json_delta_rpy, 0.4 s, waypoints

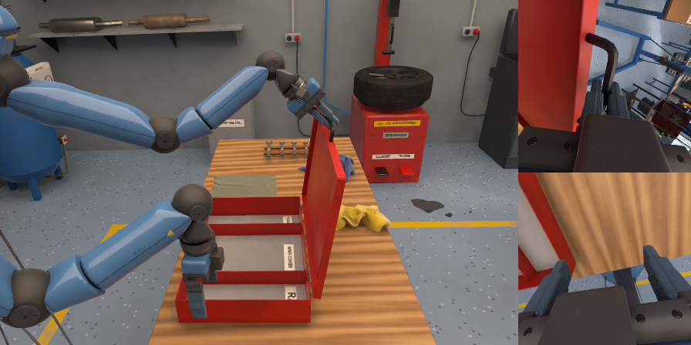R 528 46 229, 0 0 -100, 0 -100 0, 94. L 803 454 464, 71 5 -70, 70 5 72, 10. Base. Camera 737 -565 834, -12 88 -45, 99 11 -4

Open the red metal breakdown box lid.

{"right": {"position": {"x": -0.5, "y": 1.2, "z": 0.1}, "rotation": {"roll": -0.1, "pitch": 0.0, "yaw": 0.0}}, "left": {"position": {"x": 4.4, "y": 5.0, "z": -0.5}, "rotation": {"roll": 0.4, "pitch": -0.3, "yaw": 0.5}, "grip": 0.26}}
